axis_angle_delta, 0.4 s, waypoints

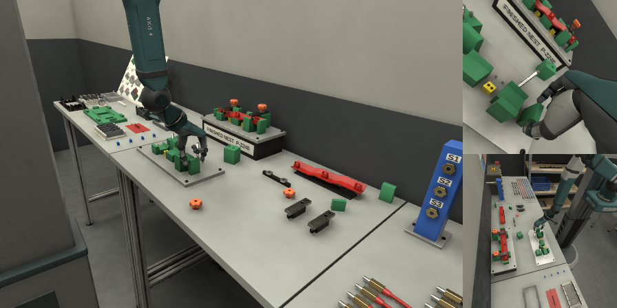R 61 -489 48, -6 0 -100, 6 -100 -1, 28, tips 15 17 124, 15 77 125, 6 43 74. Base. Camera -662 -89 445, 73 -55 -42, -59 -81 3

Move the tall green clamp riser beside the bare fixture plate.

position: -0.3 -0.6 4.2; rotation: -0.34 0.67 0.67 0.7; gripper: 2.8; thumb: 0.0 0.0 0.0; index: 0.0 0.1 0.0; middle: 0.0 0.0 0.0
